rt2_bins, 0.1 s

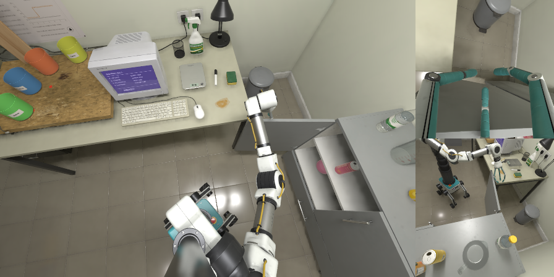R 757 219 815, 46 6 -89, 55 -81 23, 40, tips 0 -24 199, 24 14 199, -24 15 200. Camera 126 41 1750, 23 27 -93, 75 -66 0

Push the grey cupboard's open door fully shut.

0 128 128 128 128 130 127 208 128 129 128 127 128 128 129 127 128
